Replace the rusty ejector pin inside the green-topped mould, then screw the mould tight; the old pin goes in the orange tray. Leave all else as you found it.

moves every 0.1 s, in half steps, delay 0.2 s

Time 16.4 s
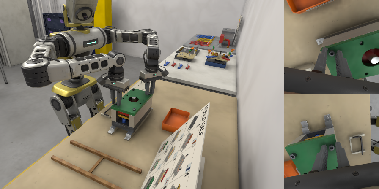C529 R476616430500600500410500544020e415565391 L515616460500600500417500444020e513557532

R500500500500500500480 L500500500500500500480
hold
hold
hold
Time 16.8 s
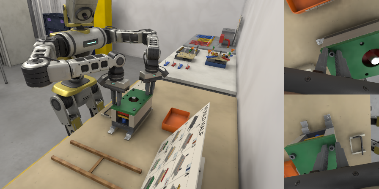C529 R476617430500600500410500544012e415566391 L515617460499600500417500444012e513557532

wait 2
R500498500500452500500 L500500500502450499500
R500498500500402500500 L500500500502400499500
R500498500500380500500e500494500 L500500500500380500500e499490498
R500498500500378500500 L500500500500380500500
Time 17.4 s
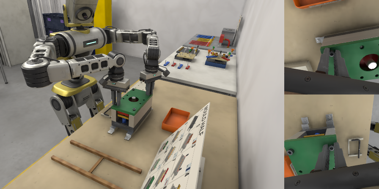C529 R476617430500600500402500521012e415566391 L515617460500600500433500426012e513557532

R500498500500380500500 L500500500500380500500
R500498500500380500500 L500500500500380500500
R500498500500378500500 L500500500500378500500
R500498500500378500500 L500500500500378500500
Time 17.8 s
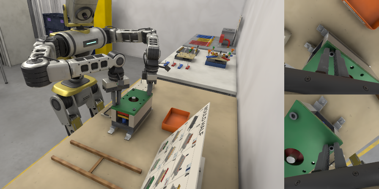C529 R475617430500600500422500437012e415565391 L515617460499600500516500401012e513556532

R500498500500380500500e500494500 L502500499500380500500e497484499
R501498502500380500500 L502500499500380500500
R501498502500380500500 L502500499500378500500
R501498502500378500500 L502500499500378500500
